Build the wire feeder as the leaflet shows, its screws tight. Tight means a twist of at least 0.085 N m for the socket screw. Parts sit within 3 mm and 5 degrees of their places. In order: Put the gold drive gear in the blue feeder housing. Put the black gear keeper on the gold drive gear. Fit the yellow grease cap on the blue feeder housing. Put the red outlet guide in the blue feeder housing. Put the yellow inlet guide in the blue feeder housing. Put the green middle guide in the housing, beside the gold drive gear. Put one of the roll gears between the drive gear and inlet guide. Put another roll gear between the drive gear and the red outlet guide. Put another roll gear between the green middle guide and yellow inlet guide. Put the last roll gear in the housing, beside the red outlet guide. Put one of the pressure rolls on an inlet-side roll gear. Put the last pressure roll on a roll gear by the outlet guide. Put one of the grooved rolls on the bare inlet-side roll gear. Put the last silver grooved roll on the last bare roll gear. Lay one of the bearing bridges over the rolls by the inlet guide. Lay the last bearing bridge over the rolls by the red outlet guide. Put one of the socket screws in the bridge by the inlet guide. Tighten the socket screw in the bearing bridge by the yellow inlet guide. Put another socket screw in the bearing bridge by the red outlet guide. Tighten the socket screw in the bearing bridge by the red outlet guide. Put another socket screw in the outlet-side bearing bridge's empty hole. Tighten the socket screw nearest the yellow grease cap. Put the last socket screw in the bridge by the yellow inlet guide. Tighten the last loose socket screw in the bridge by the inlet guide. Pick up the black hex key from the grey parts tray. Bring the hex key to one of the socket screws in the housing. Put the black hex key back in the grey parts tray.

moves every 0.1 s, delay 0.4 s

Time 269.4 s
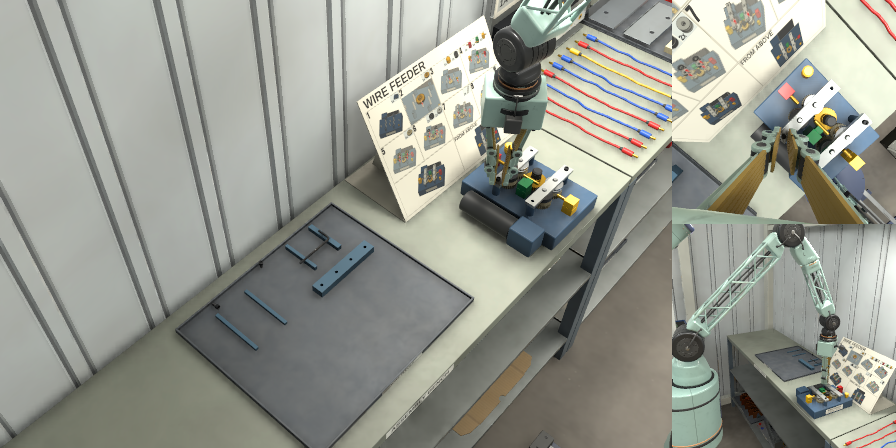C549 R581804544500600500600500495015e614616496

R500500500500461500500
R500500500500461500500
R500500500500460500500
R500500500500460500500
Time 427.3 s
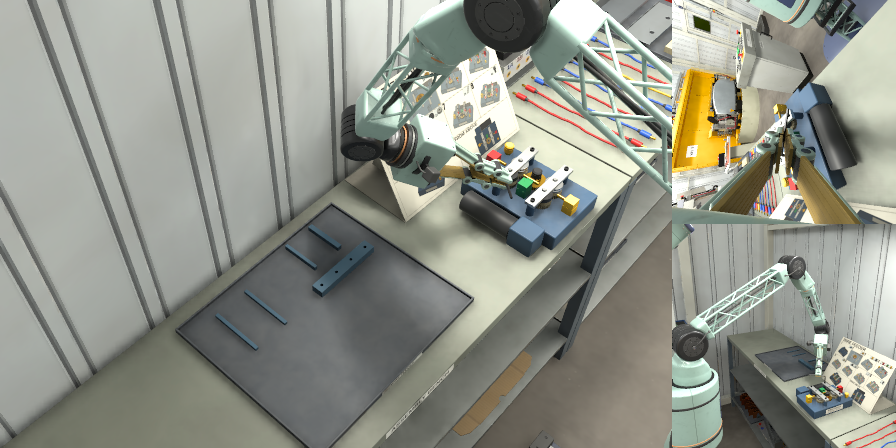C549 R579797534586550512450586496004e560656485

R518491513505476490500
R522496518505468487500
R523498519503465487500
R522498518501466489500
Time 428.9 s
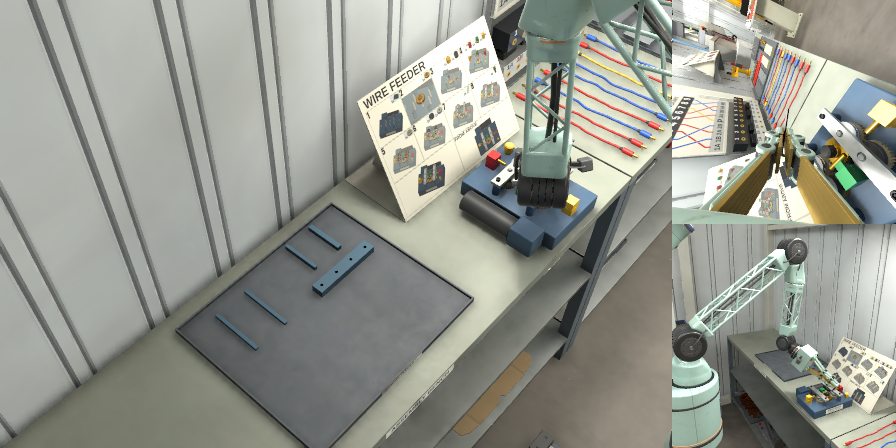C549 R610793560524549584489587453004e582636492

hold
R501500500
hold
hold
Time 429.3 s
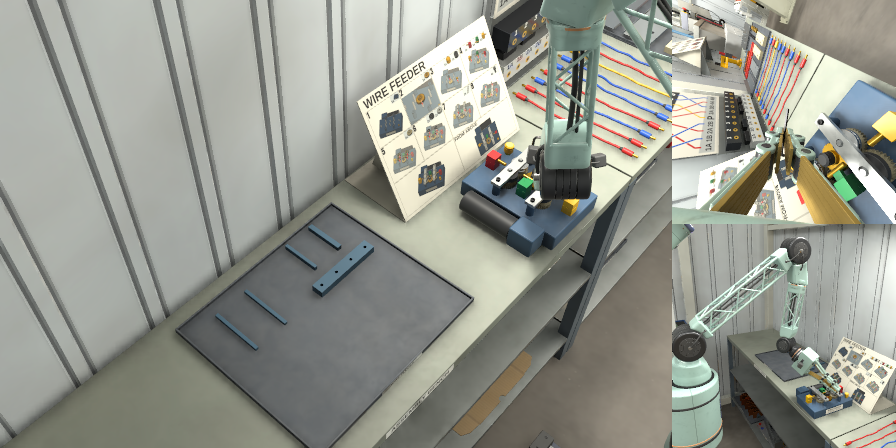C549 R612797561518553583488585449004e590635498

R500501500
R500501500501500500500
R500502500502500499500
R501502500502500499500
R501502501
R500502501
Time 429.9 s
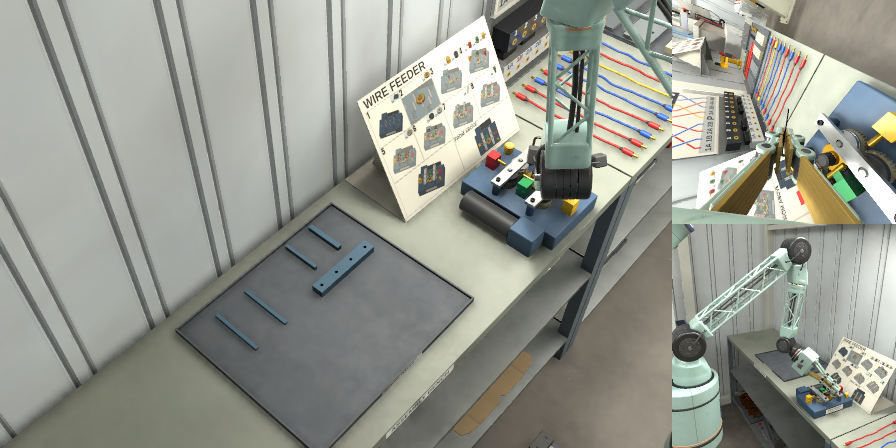C549 R612797561519553583488585449004e590635499

R500502500
R500502500
R500501500
R500501500
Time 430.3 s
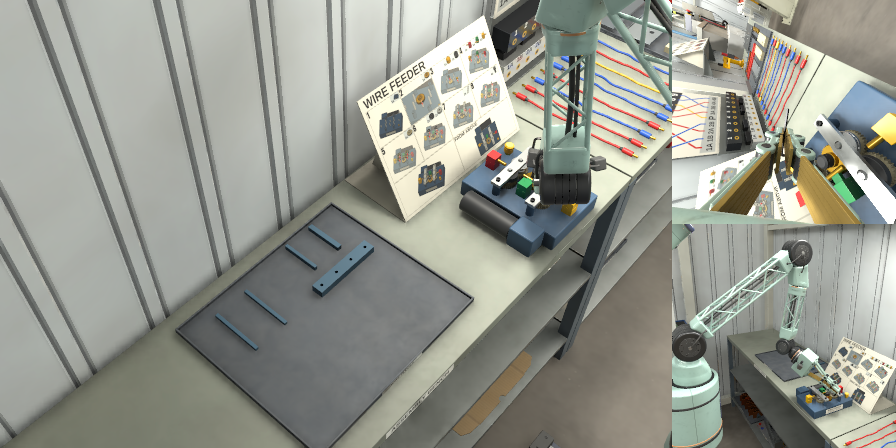C549 R612798561519551584488586451004e588638500

hold
hold
R500500499500503500500
R499500498500506500500
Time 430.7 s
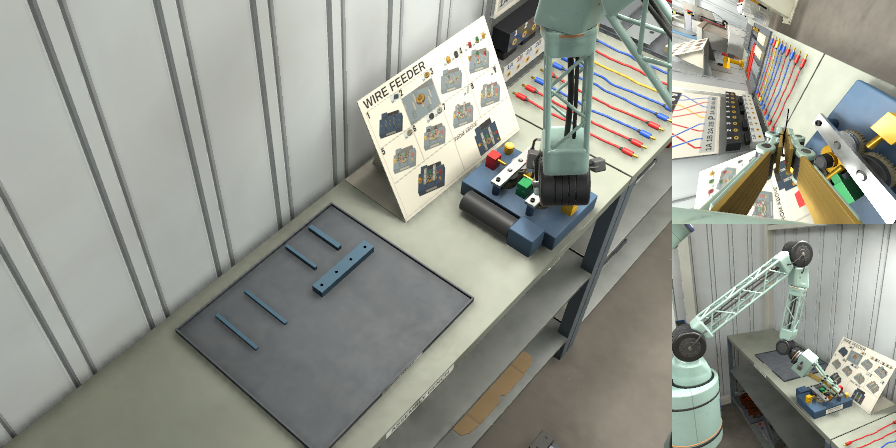C549 R612799562519551584488586451004e588638500

R498500497500509499500
R498501496500511500500
R497501495500513501500
R496500496500513501500
R496500496500511502500
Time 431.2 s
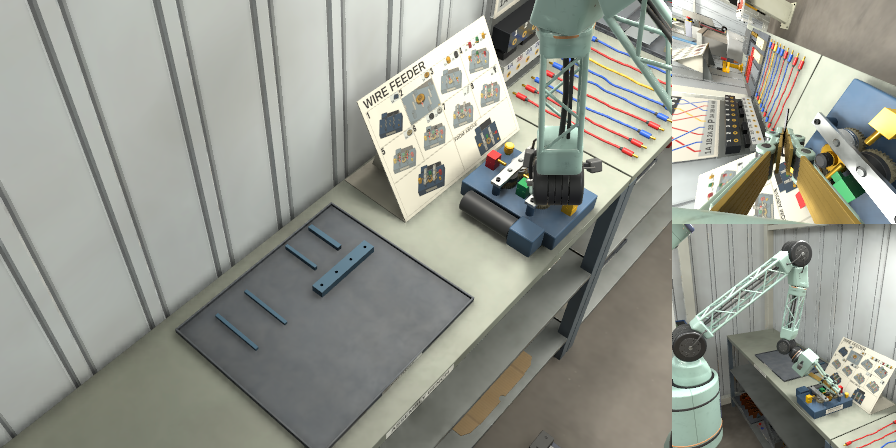C549 R612799561524551583486586451004e586638498

R496501496501511503500
R496501496502510502500
R495501496501511502500
R495501496501510503500
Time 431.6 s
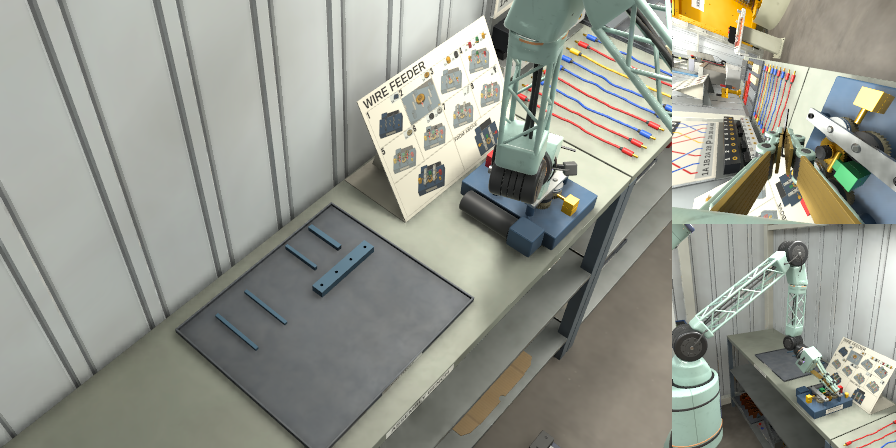C549 R610799559543550575477586455004e579638491

R496501497501505503500
R500500500501495502500
R503500502501489502500
R502499502500491501500
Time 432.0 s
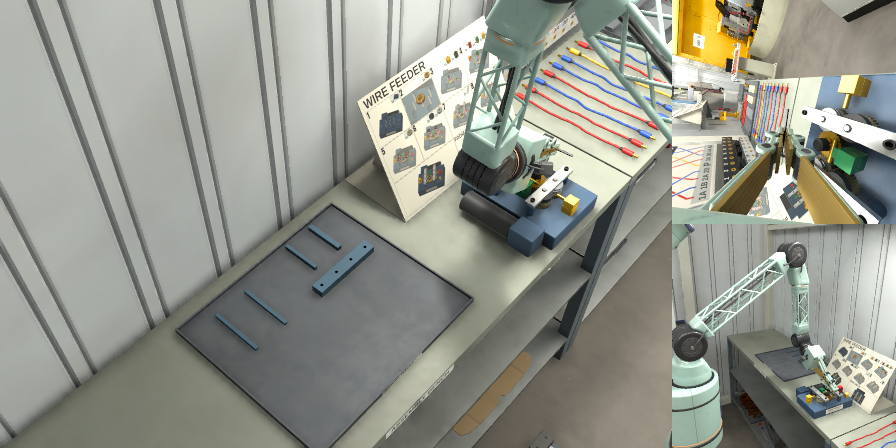C549 R609799558556550566470587460004e576640490

R500499502498499498500
R500497501
R500496501
R500495500501498501500
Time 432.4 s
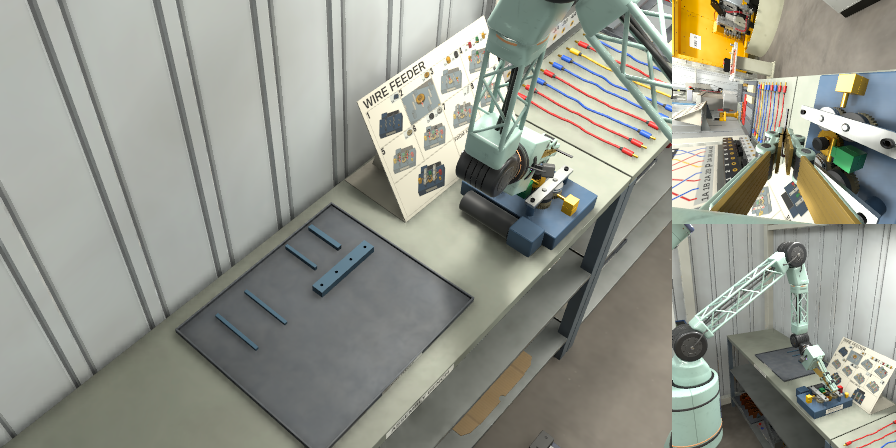C549 R609799558551551569467586461004e577639490

R500496500
R500497500
hold
hold
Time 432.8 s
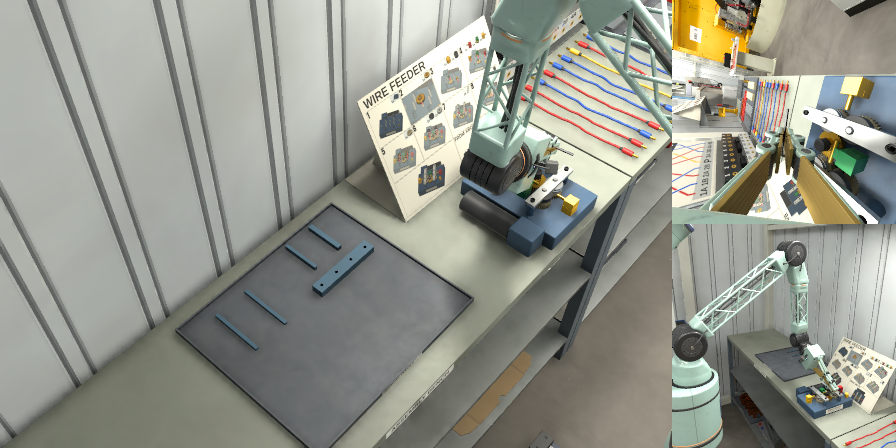C549 R609798559552551568469586459004e578638490

hold
R504494495500502500500
R508489489500505500500
R516491479500509500500
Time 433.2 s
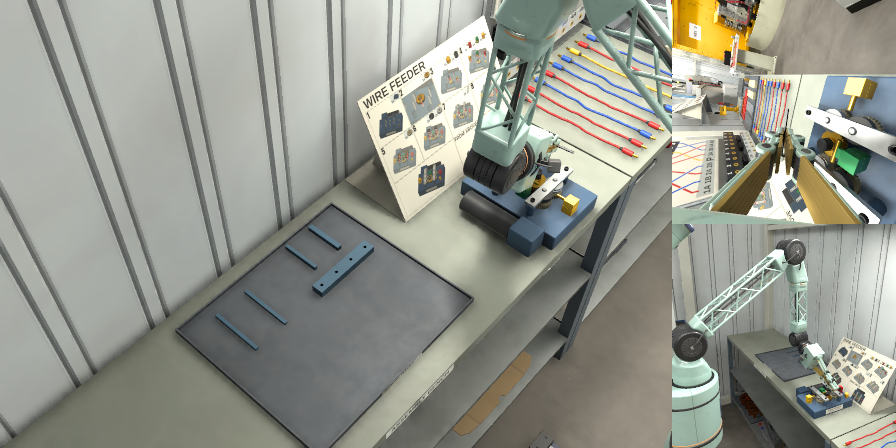C549 R609797559551551569469586459004e579637489

R523497470499514499500
R525500468499516498500
R522501472499515498500
R514507482499511498500
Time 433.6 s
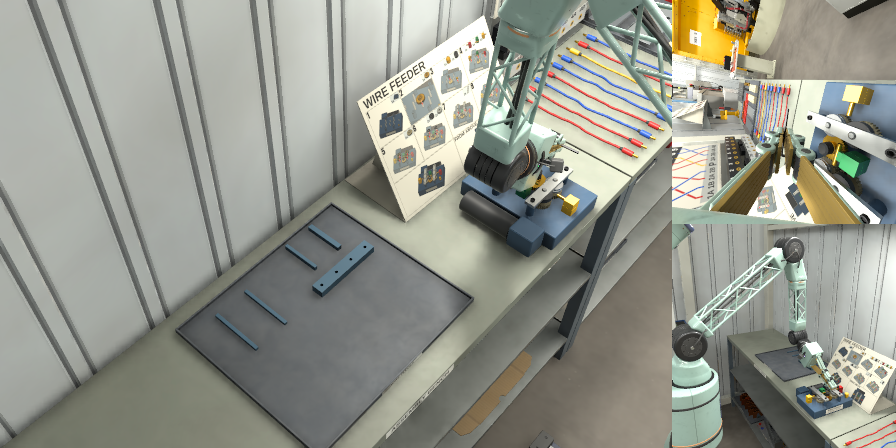C549 R612794555554551567467586461004e580634487

R506512491
R502510497
R501505499500501500500
hold
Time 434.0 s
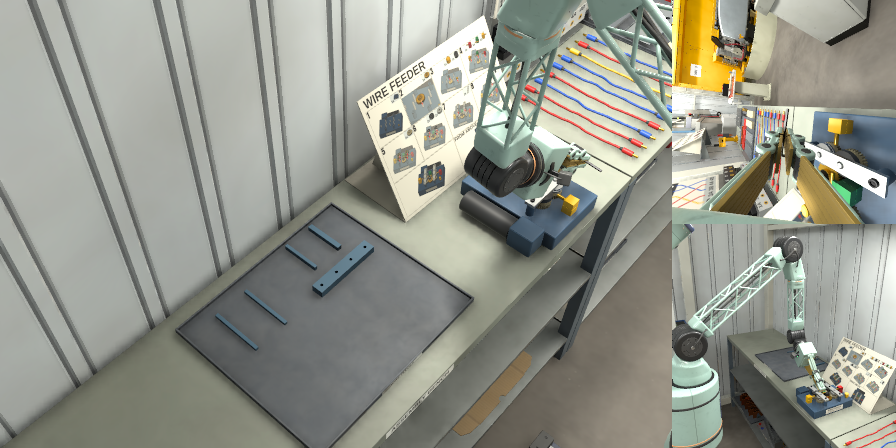C549 R622794543566551555461586467004e579634485

hold
hold
hold
hold
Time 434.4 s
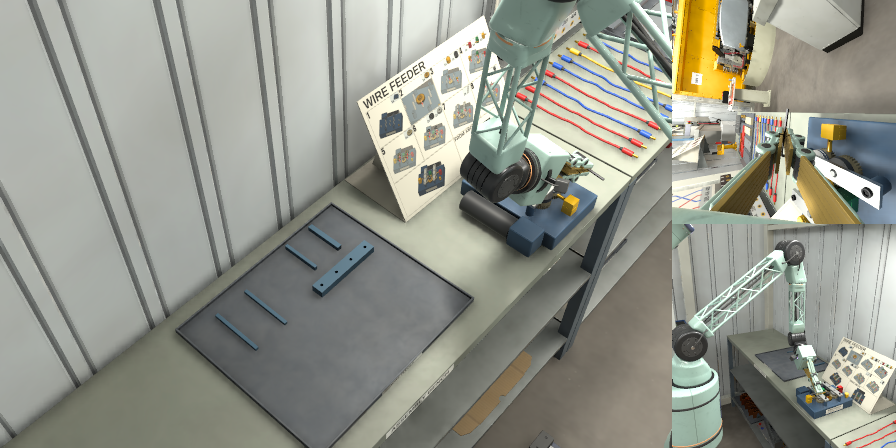C549 R623797541569550552461587469004e576638487

R500501500500501500500
hold
R500502501500501499500
R501502501
R501502501
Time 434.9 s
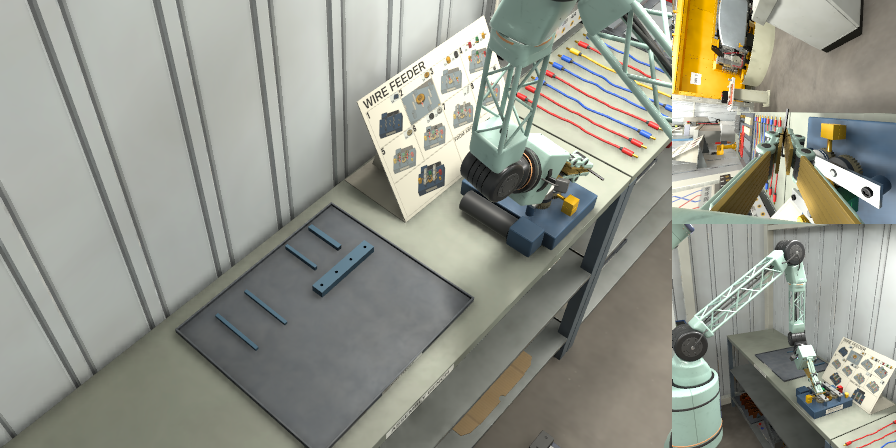C549 R623797541569550552461586469004e576637487

R500502500
R500502500
R500502500
hold
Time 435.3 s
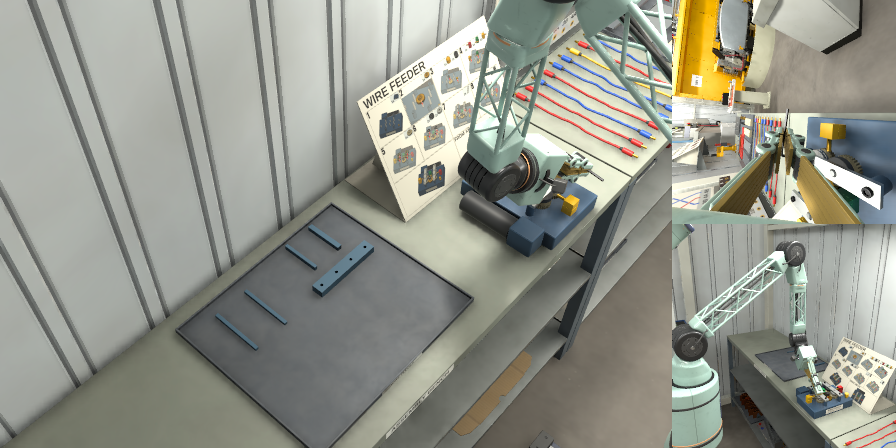C549 R623798542570550551461587469004e576639488

hold
R499501500500503500500
R498501500500506500500
R497501500500510500500
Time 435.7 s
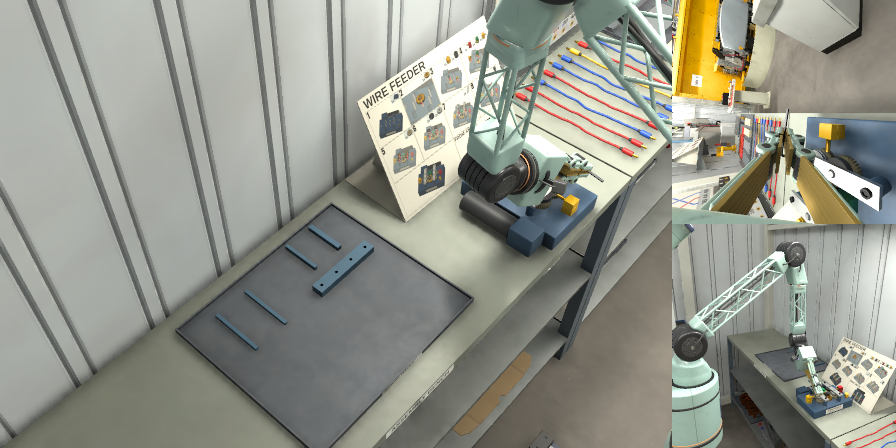C549 R623799542570550551461587469004e576639488

R496500499500512501500
R496501499501512501500
R495501500502511502500
R494501500501513501500
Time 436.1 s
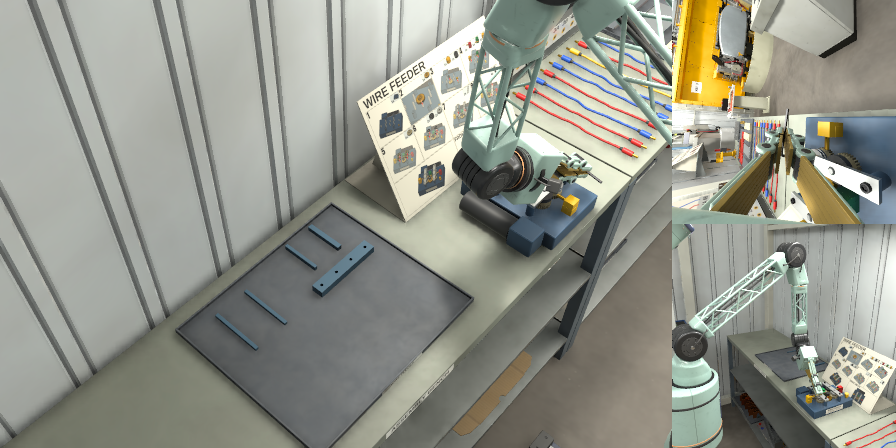C549 R622799542572550548460587471004e575640489

R494501500501514501500
R494501500501512501500
R494501500501511502500
R494501501501511502500
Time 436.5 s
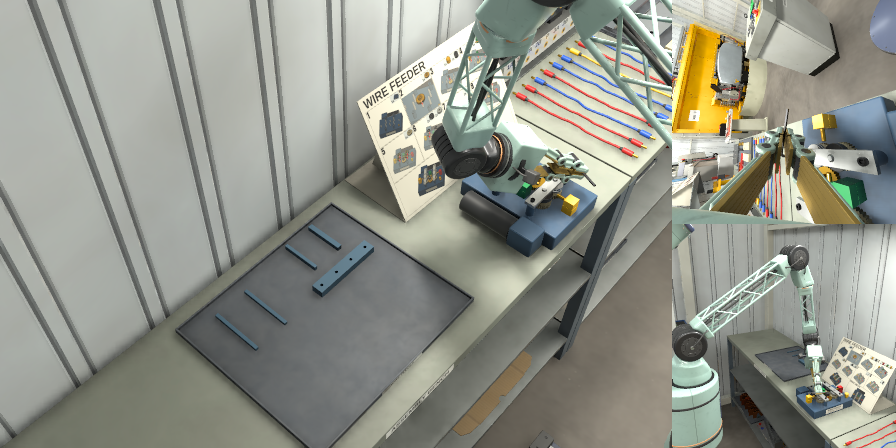C549 R620799541582549529454587481004e576643493

R495501501501508501500
R500500500501497501500
R504500499501488501500
R504500500501490501500
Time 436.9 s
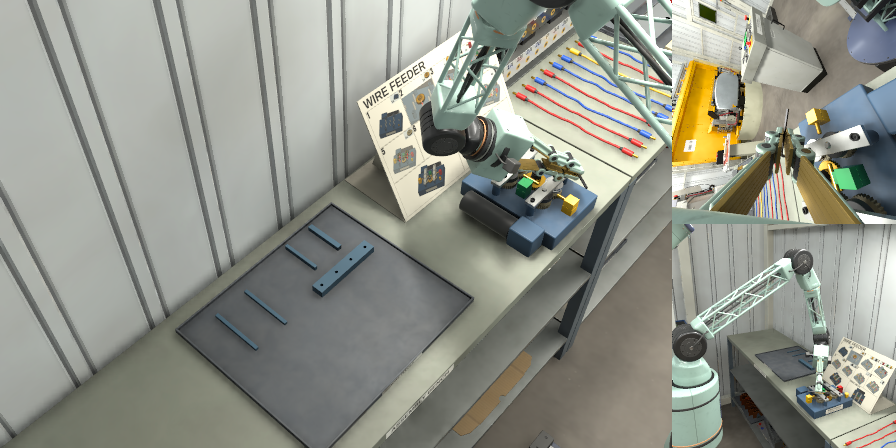C549 R618799541586549511451587491004e578648499

R501499501499497500500
R500497501
R500496501
R500495500
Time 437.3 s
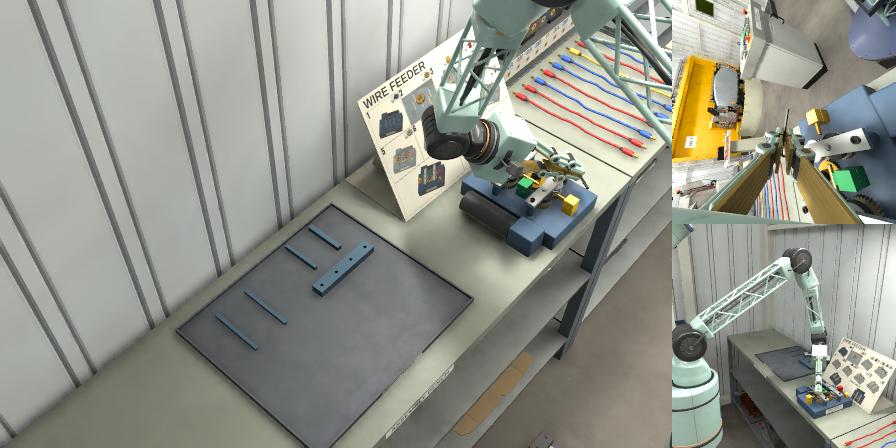C549 R618799541585550517451587490004e577647497

R500495500
hold
hold
R500500500
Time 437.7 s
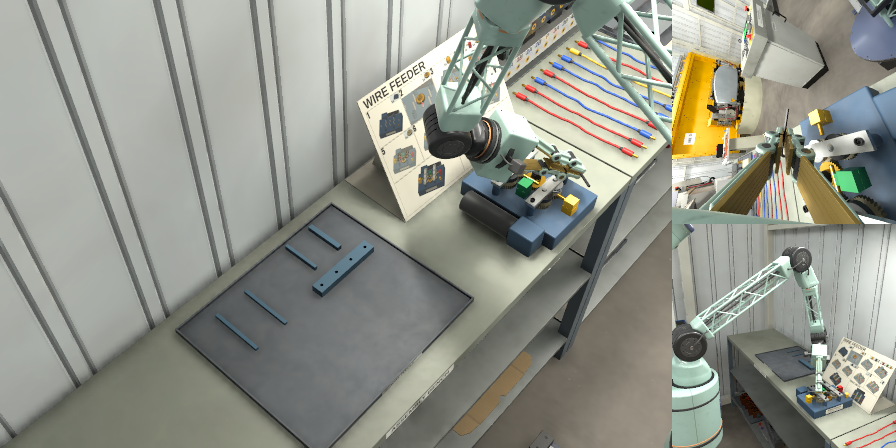C549 R619798541585550518451586487004e578645497

hold
hold
R496494496
R491489491500499500500
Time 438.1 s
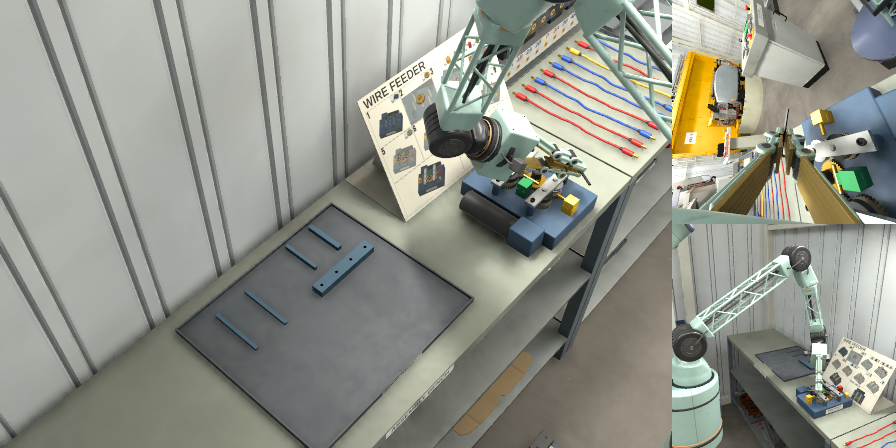C549 R619797541585550519451587488004e578644496

R482491481500498500500
R474497473499498500500
R468500467499497499500
R467500465499497500500
R470500469499498500500
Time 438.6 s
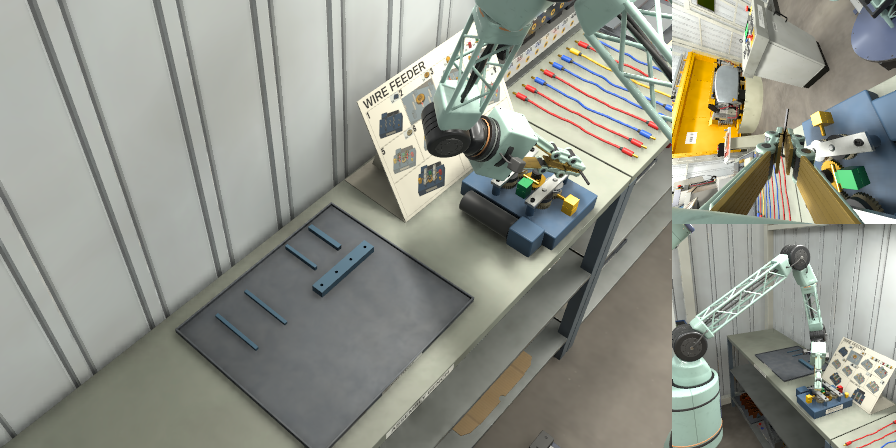C549 R617794539584550519451586487004e578642493

R476502475498499501500
R485508485
R493511494
R498509499
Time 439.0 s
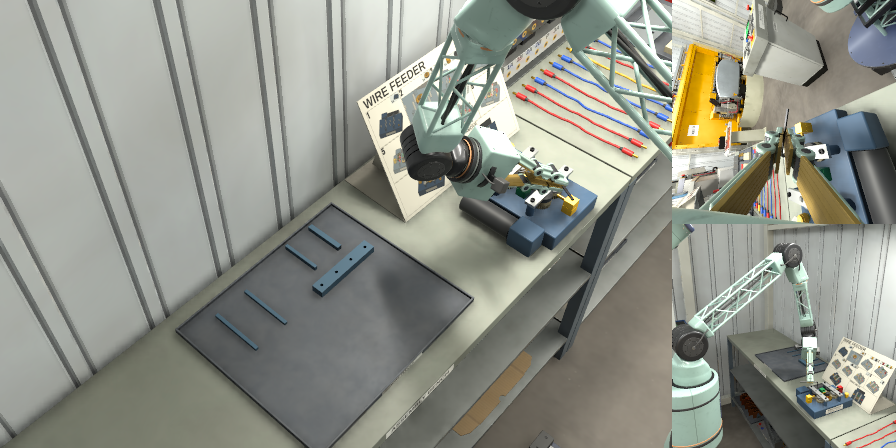C549 R604793526583550524453587484004e568641480

R500504500
hold
hold
hold
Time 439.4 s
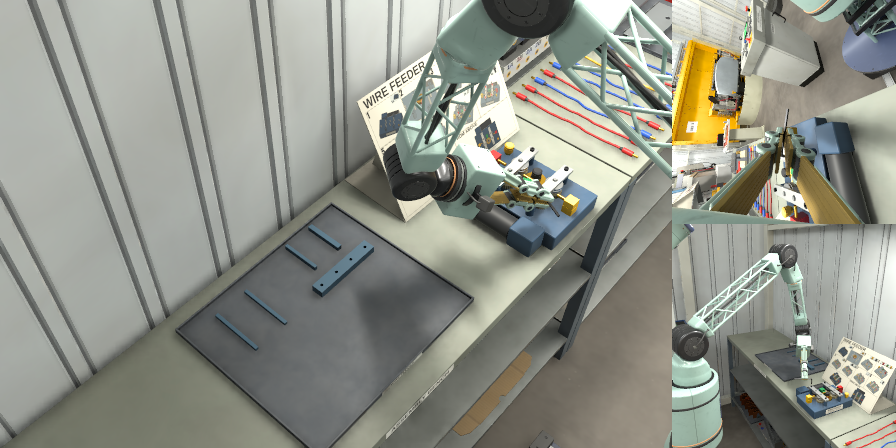C549 R597796518583551525452586483004e563643475

hold
hold
R500502500500501499500
R500503500
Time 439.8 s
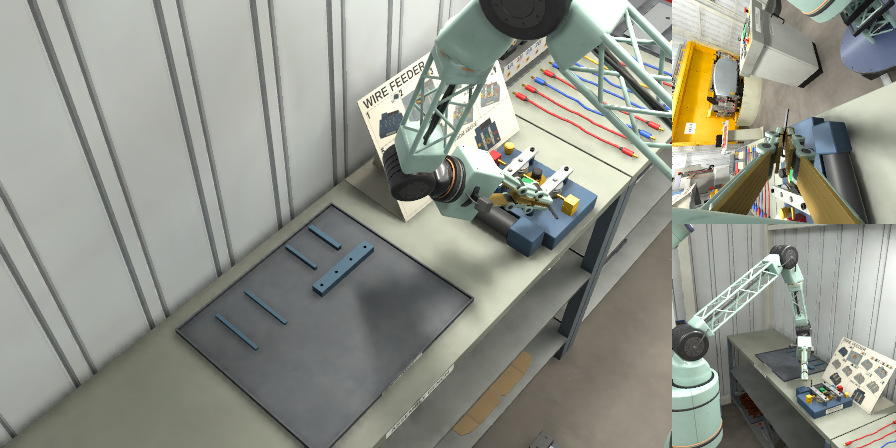C549 R597797518582551524452586483004e562643475

R501503500501501499500
R502502500
R501502500
R500502500
R500503500
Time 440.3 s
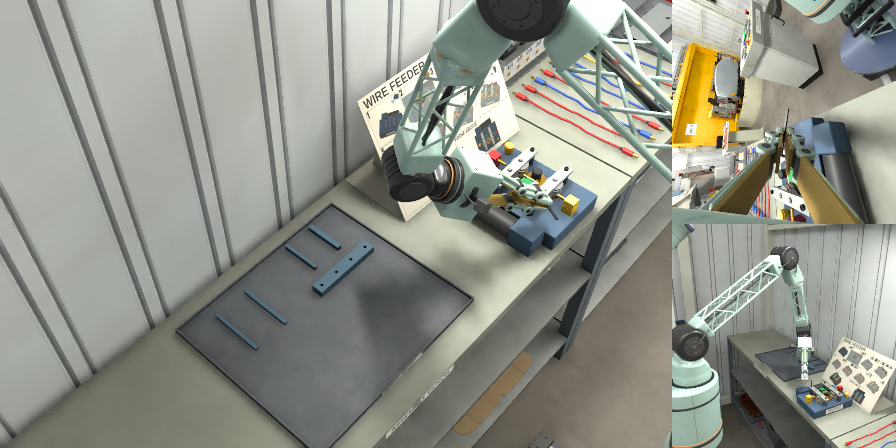C549 R597798518583550523453586483004e562645476

hold
hold
R499501500499503500500
R498501500499506500500
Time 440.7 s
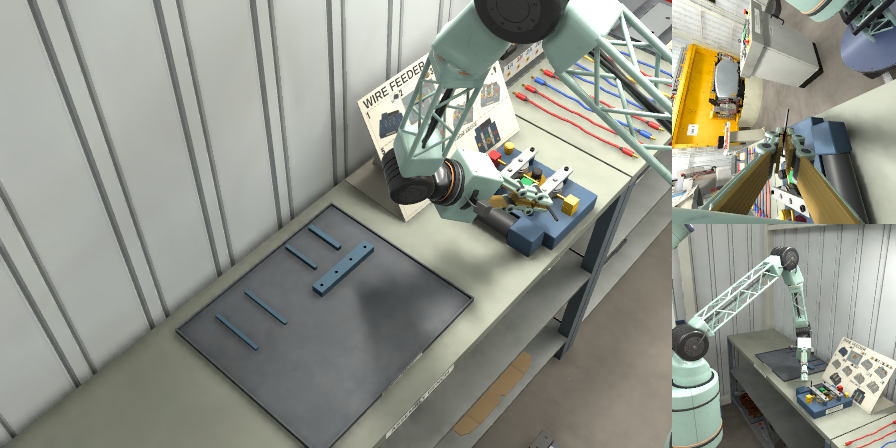C549 R597799518583550524453587484004e561645476

R497501500499510500500
R496501501500512501500
R495501501500513501500
R495501501501513501500
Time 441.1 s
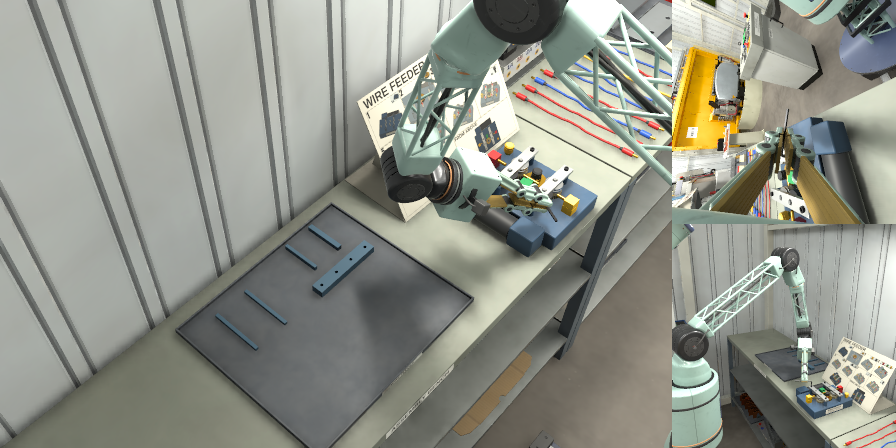C549 R597799518584550521453587486004e561646477

R495501501501513501500
R494501502500514501500
R494501502501514501500
R495501502501513501500
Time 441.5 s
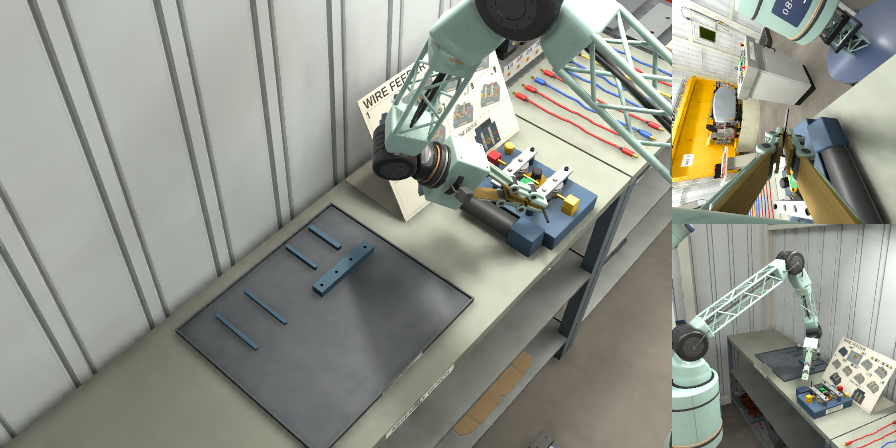C549 R595799519587549504451587494004e563650484

R495501502501511501500
R496501502501509501500
R500501500500499501500
R504501498500490501500
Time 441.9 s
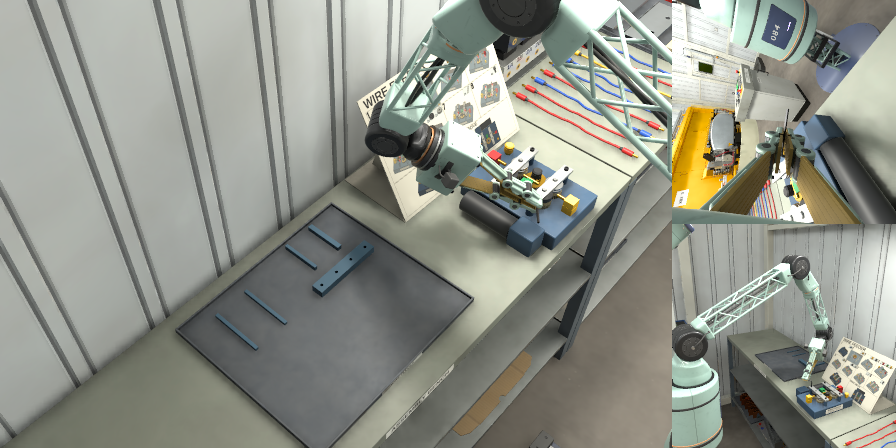C549 R593799519586549485451587505004e566655492

R504501498501490501500
R502500499499496500500
R500498500499500500500
R500496500
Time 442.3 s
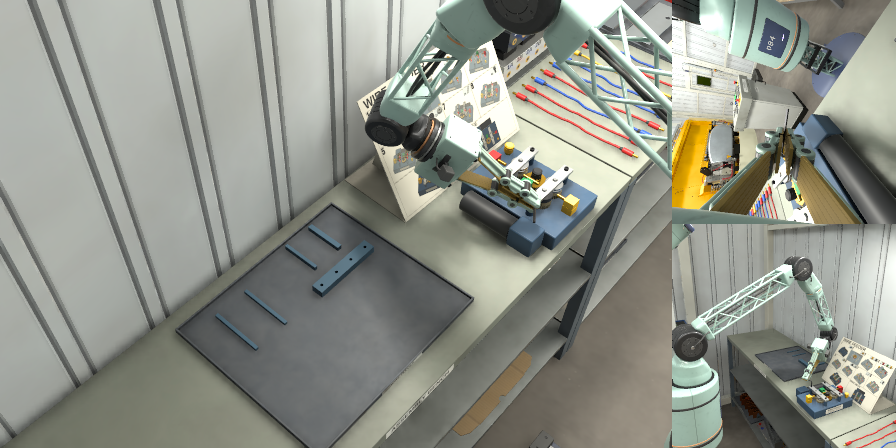C549 R592799519585550482451587508004e568657496

R501495500500500500500
R501496500
R500497500
hold
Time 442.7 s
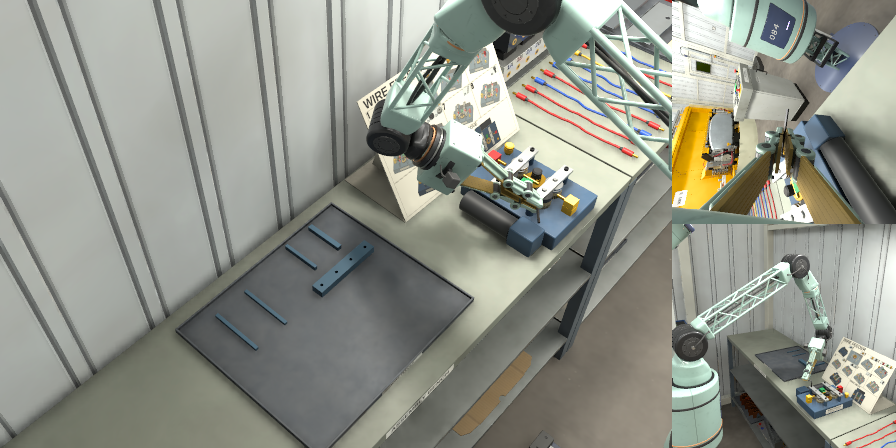C549 R593798519586550487450587505004e567654492

hold
hold
R492496500501501504500
R482493499503503511500
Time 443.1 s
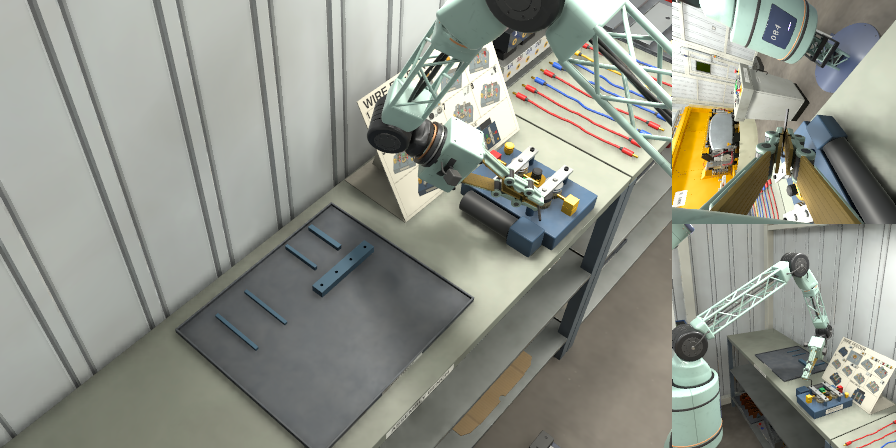C549 R593797519586550488450586505004e568652492

R466499497506505520500
R451507496507507528500
R442511496508509532500
R439512497508511533500
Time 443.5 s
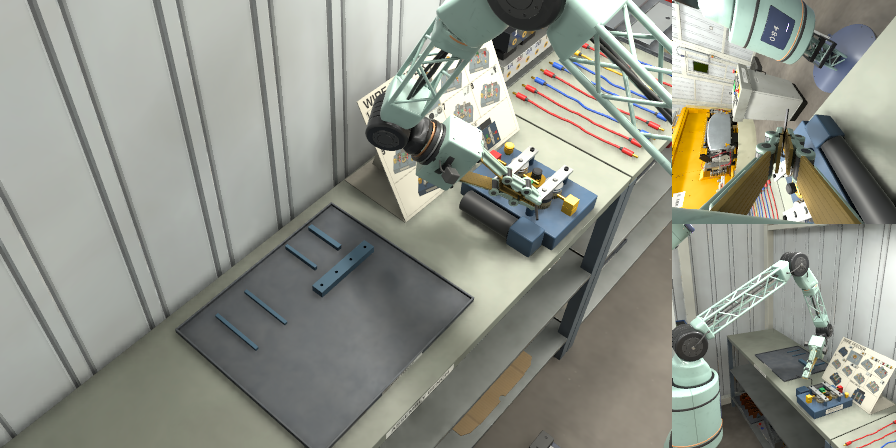C549 R591796519584553487447585506004e568651491

R438512497508511533500
R438511497508511532500
R439510496508512530500
R438510497509512528500
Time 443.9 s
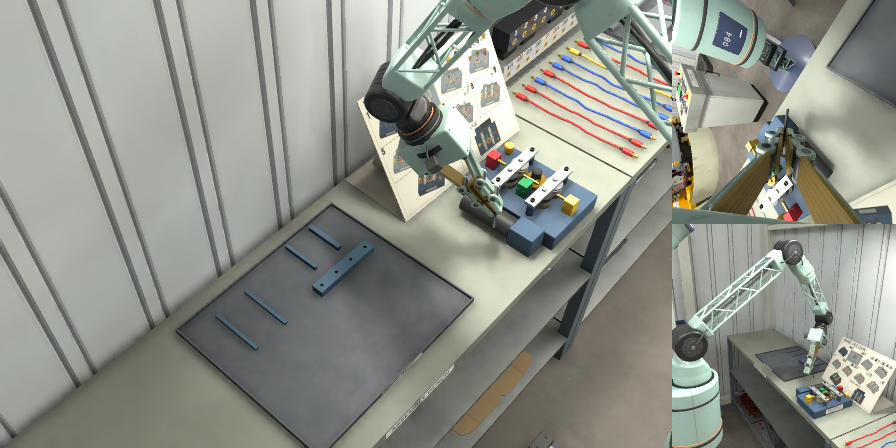C549 R569799517557581488422559521004e574637484

R438511497509511526500
R439510496509510524500
R439510496510510523500
R439510496510510522500
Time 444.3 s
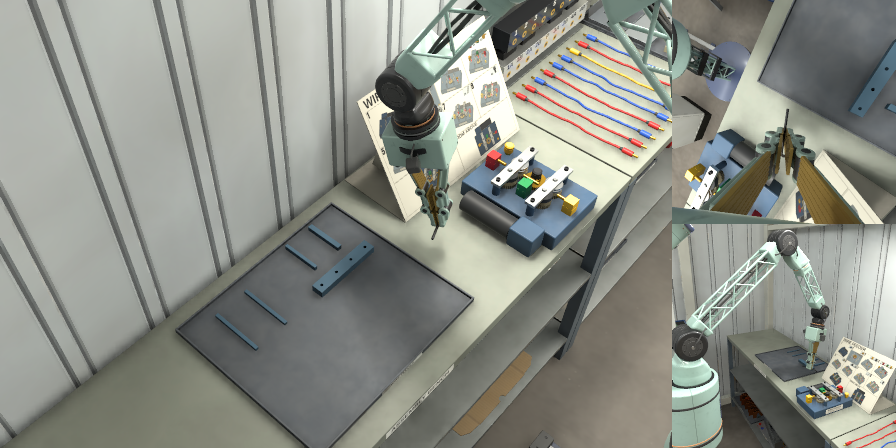C549 R542804515519598492410520539004e580627479

R439511496511510521500
R440511496512509519500
R444510496512508517500
R450508496511507514500
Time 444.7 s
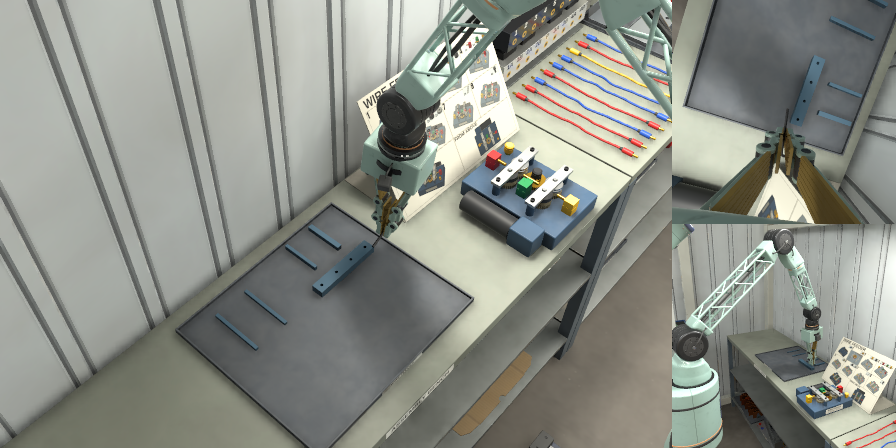C549 R516809513488599505417487553004e578625473

R462510496509505510500
R481517498505503506500
R492515500
R497511500501500501500
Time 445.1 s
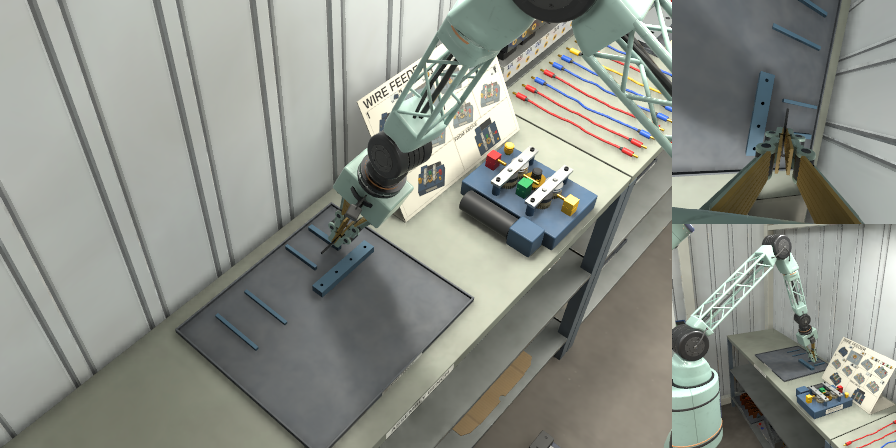C549 R495815512467592520429462559004e568631467

R500507500
R500505499500500500510
R501503499500500500503
R500501500
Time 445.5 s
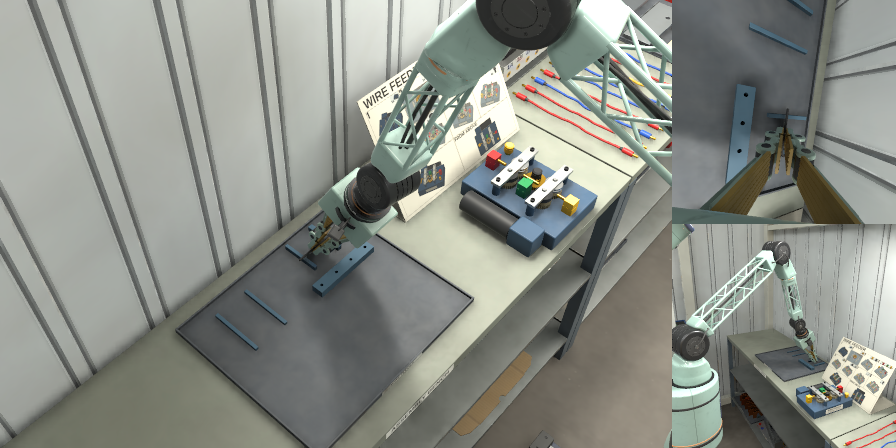C549 R484820510460587529436451559004e559638463

hold
hold
hold
hold
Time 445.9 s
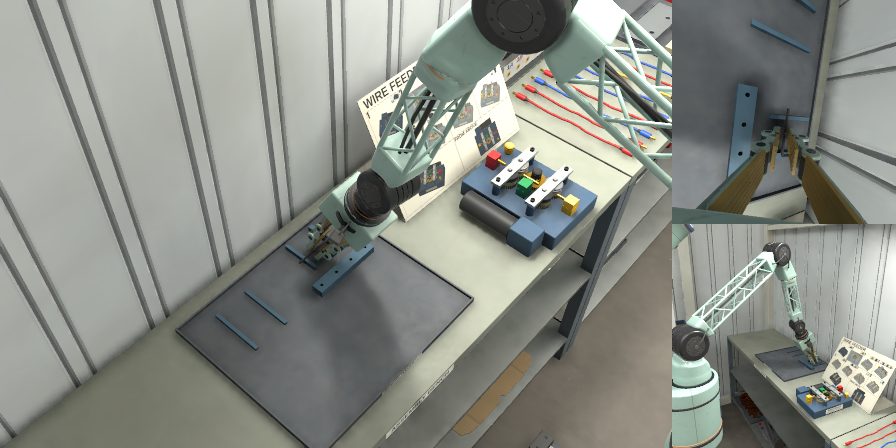C549 R484823510460587530436450559016e558640464

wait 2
R503494498500500500522
R506487495
R509478492
R511471491
R511458492
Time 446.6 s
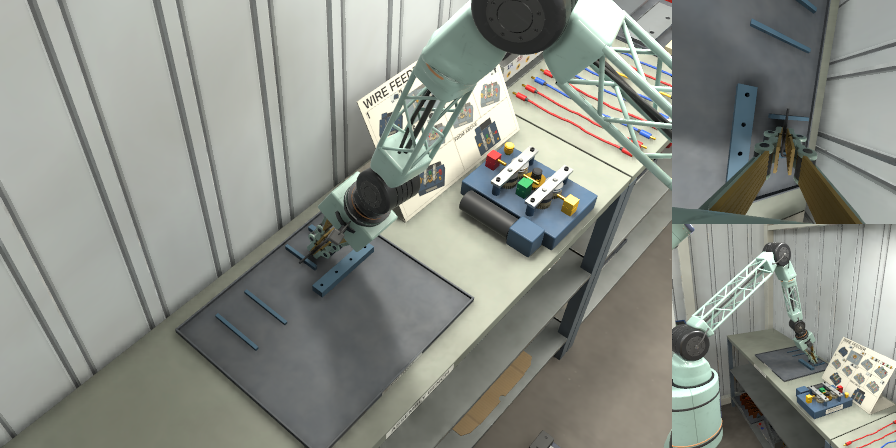C549 R484823510460587530436451559008e558640464

R509450494
R506450496
R504458497
R503470498
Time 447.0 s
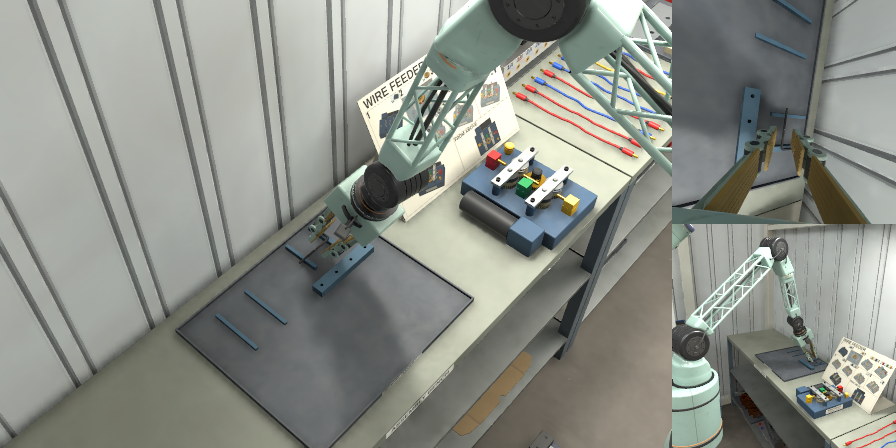C549 R487813507460586530437450559030e563632460

R502481499
R501492500
hold
hold
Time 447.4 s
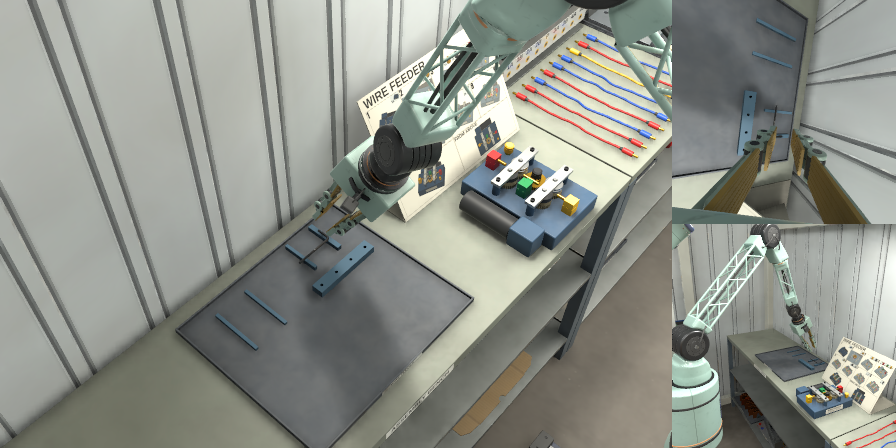C549 R490793505460586530436450559030e575616454

R500500501
hold
R500500500
hold
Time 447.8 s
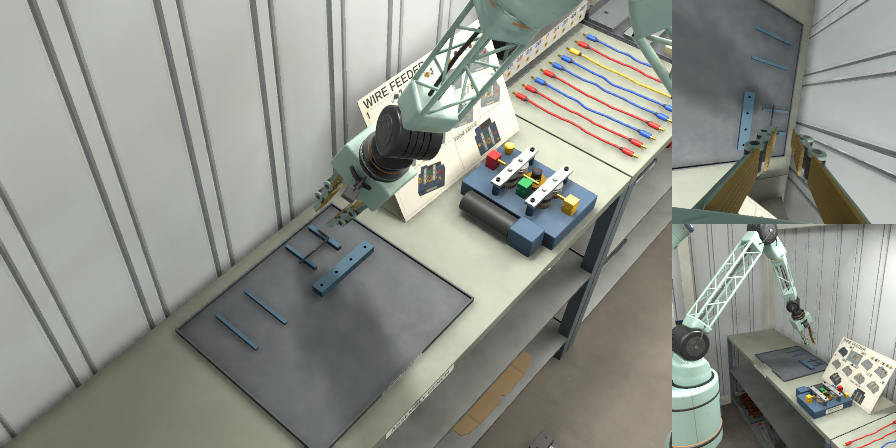C549 R491787505460587530436450559030e579613452

hold
hold
hold
hold
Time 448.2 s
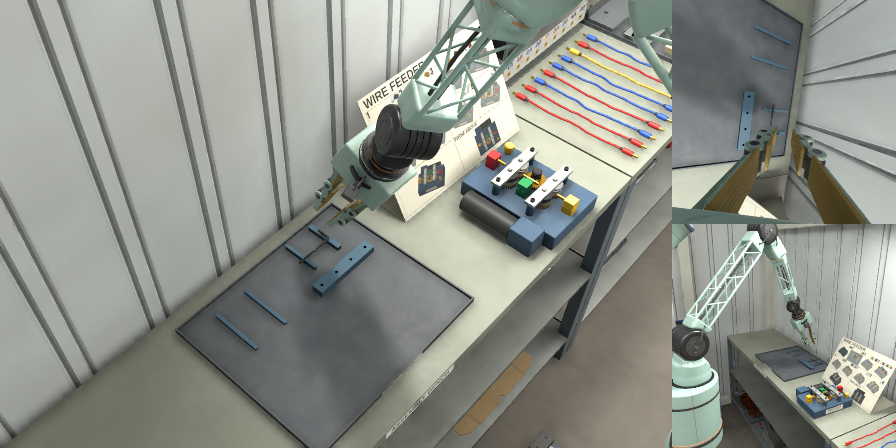C549 R491787505460587530436451559030e579613452

hold
hold
hold
hold
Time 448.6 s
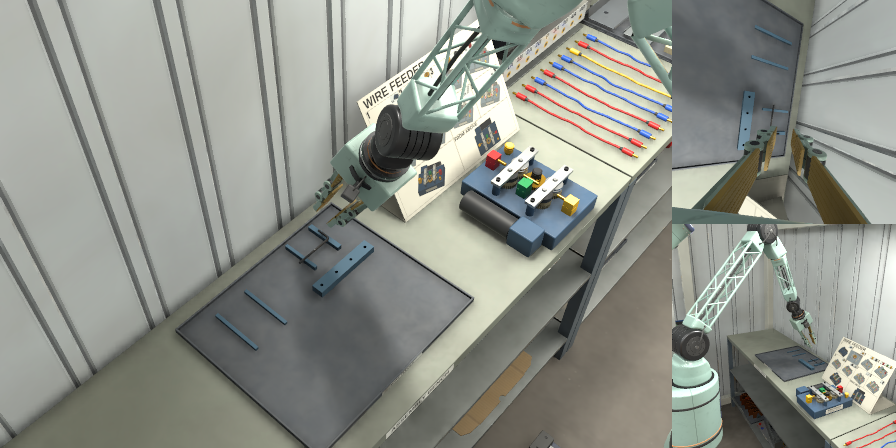C549 R491787505460587530436451559030e579613452

hold
hold
hold
hold
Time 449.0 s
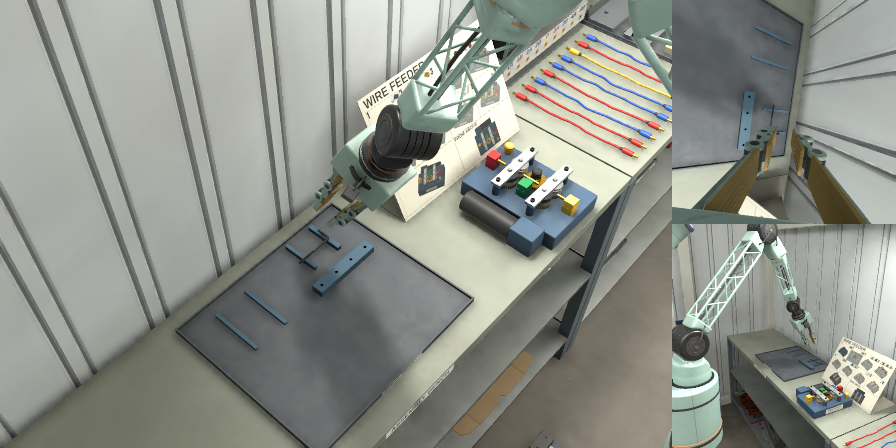C549 R491787505460587530436451559030e579613452

done
